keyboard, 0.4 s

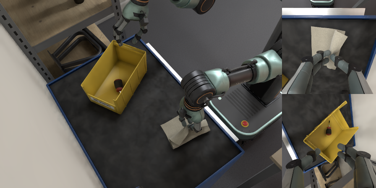R -104 686 608, -35 89 -29, -83 -44 -34, 43, tips 0 -31 145, 12 30 147, -12 30 147. L 97 809 330, -2 100 -2, 52 0 -86, 0, tips 0 12 146, 12 -3 146, -12 -7 148. Camera 878, -7 87 49, 100 8 0

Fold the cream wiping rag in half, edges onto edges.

R> x1 L> a4 f3 w8
